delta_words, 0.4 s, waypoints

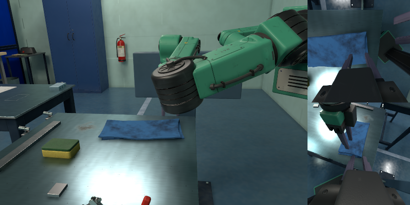R 138 246 829, -69 72 -8, -12 0 99, 24. L 50 296 769, 0 100 8, 100 0 -5, 38. Camera 373, -1 32 95, 100 3 0

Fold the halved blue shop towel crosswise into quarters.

R right 0 L right 1 down 58 away 4 ccw 1
